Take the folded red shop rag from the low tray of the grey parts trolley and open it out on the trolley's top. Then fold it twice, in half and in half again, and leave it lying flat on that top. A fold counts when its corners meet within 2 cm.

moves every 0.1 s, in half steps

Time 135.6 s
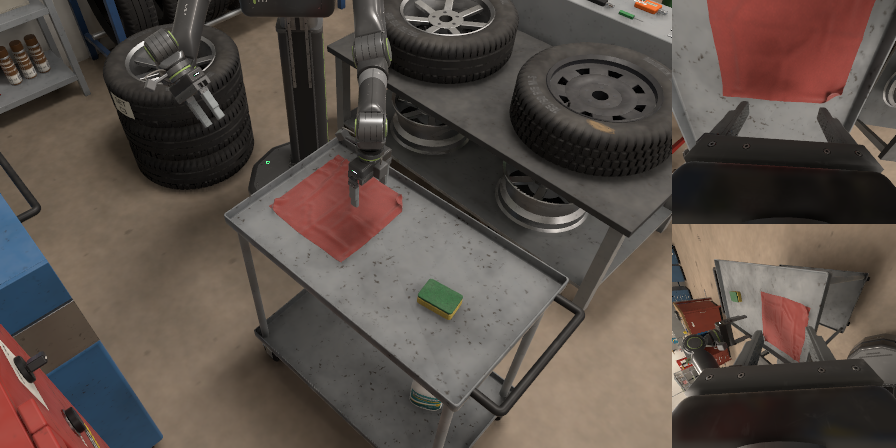C549 R420736540552574458437567539060e381747614 L518773511500600500569500572100e522715585

hold
L500492514500492502500
L496492519500482504500
R500498502 L494492523501474508500
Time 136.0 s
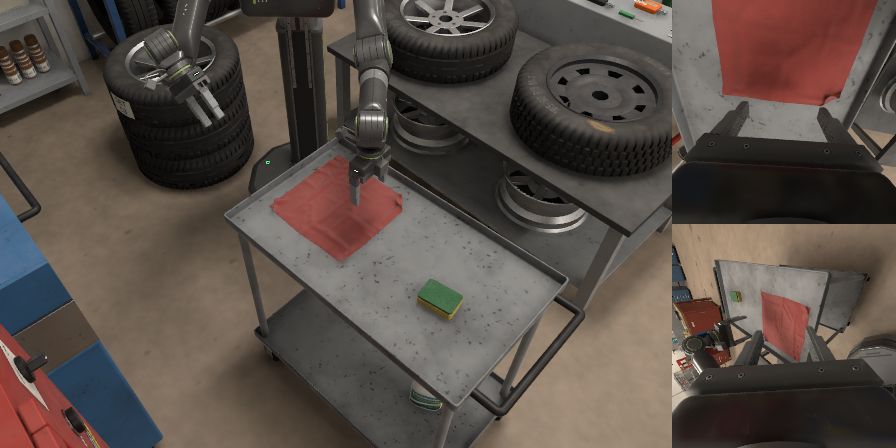C549 R420736540552574458437567539060e381747614 L518773512498600500564501577100e523718586

L495490525501470510500
L495488527503468510500
L493488525503466510500
L493490525501466510500
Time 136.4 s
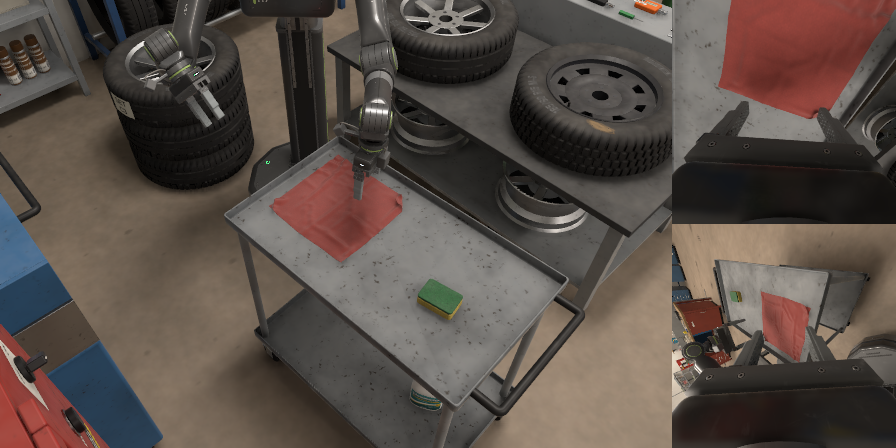C549 R420736540552574458437567539060e381747614 L517771516492600501546503589100e527726590

L493490525503466512500
L492490523503466512500
L492490521501468510500
L492490523503468510500
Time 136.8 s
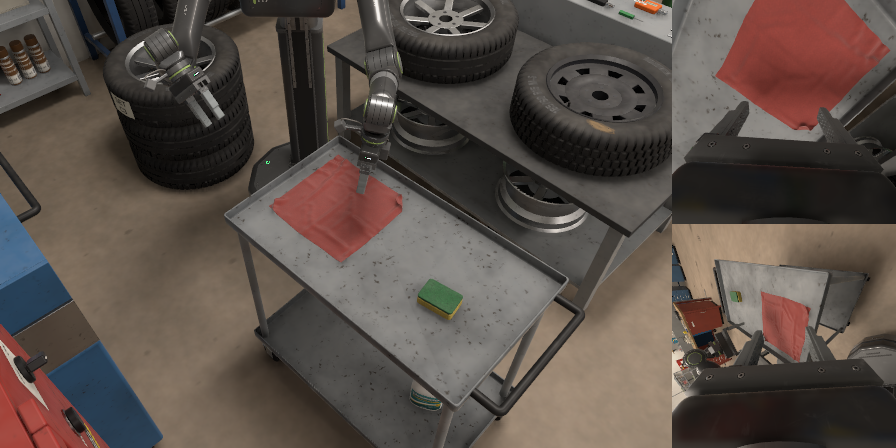C549 R420736540552574458437567539060e381747614 L515769521484599499520505598100e531732594

L492490523503466510500
L494490521501466510500
L494490523501466512500
L492488523503468512500
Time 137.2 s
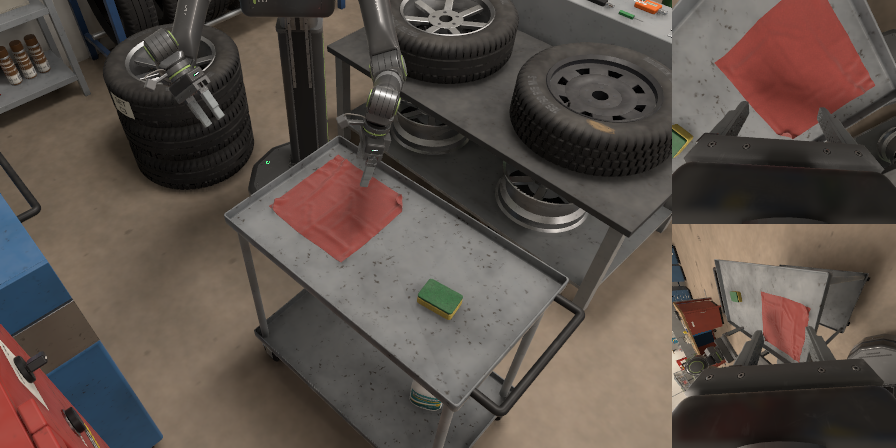C549 R420736540552574458437567539060e381747614 L513767525477597495494504600100e534738598

L492490521503468510500
L494490519503466510500
L494490521503466510500
L494488521501468512500
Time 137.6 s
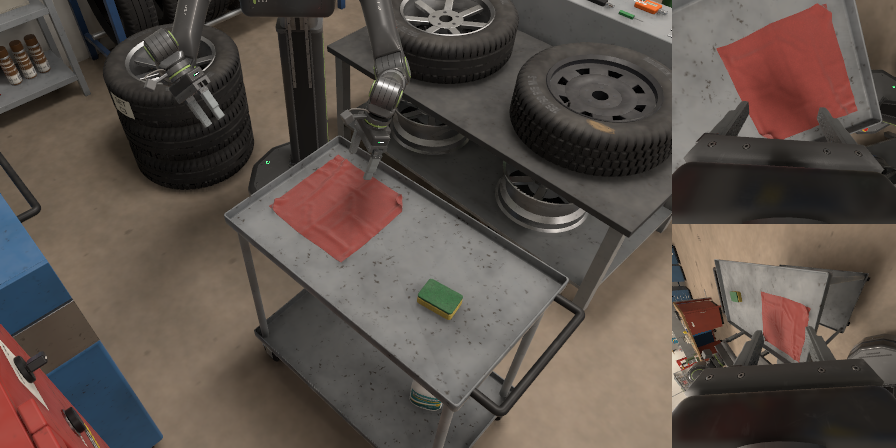C549 R420736540552574458437567539060e381747614 L512765530471595489465500594100e537742602

L494490521501468512500
L492490521503466510500
L492490521503466510500
L494490519501466510500
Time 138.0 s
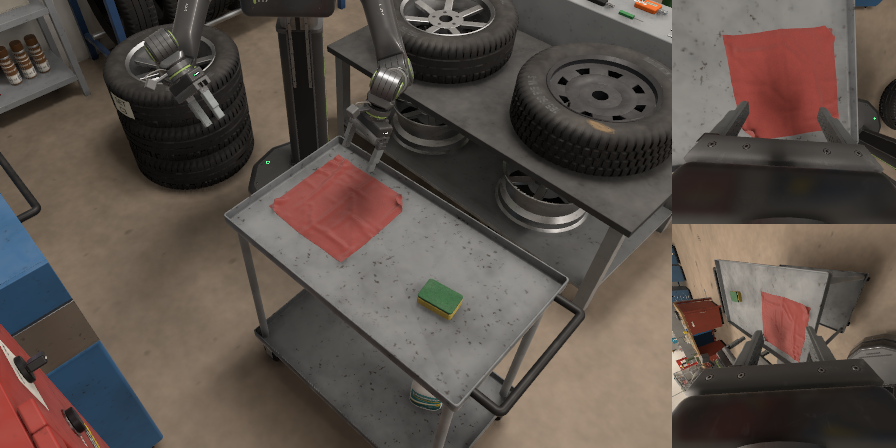C549 R420736540552574458437567539060e381747614 L511763534467593484445495583100e540747607

L496488519501466510500
L496490521503468512500
L494490521503468512500
L494490519503468510500
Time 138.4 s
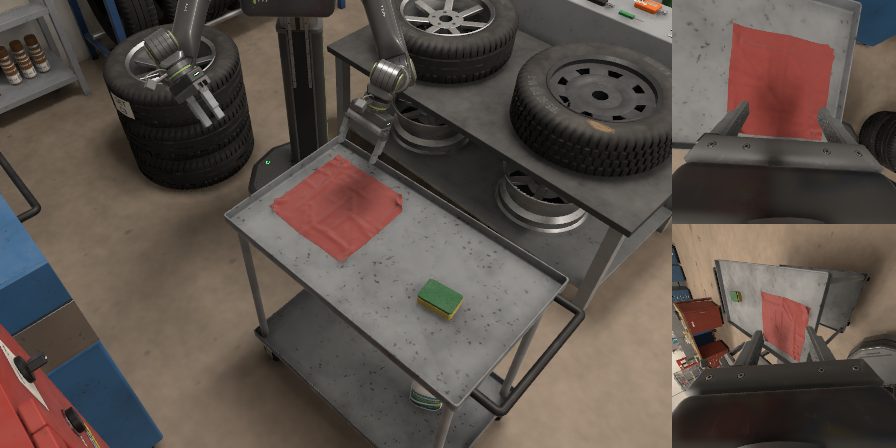C549 R420736540552574458437567539060e381747614 L510761538465590475424488563100e543751612

L494490519501466510500
L494490521501466510500
L496490521503468510500
L496490519503468510500
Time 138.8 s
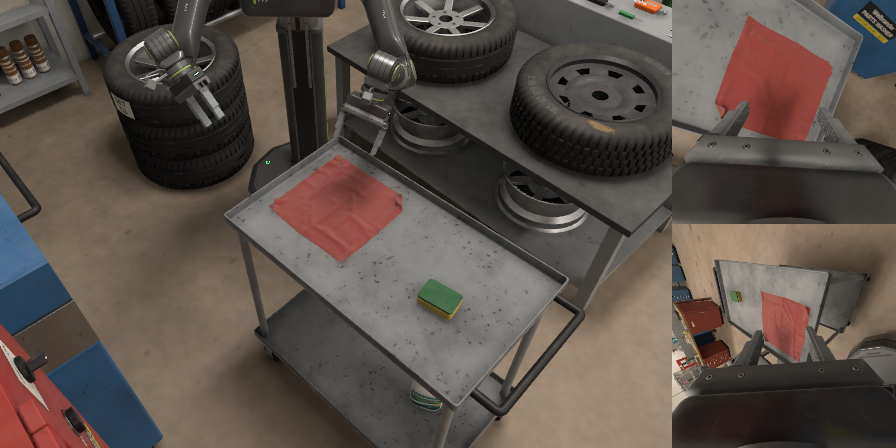C549 R420736540552574458437567539060e381747614 L509759542466588468412482544100e543754616

L496490519501468510500
L496490517501474508500
L497492512501480506500
L499496508500488504500
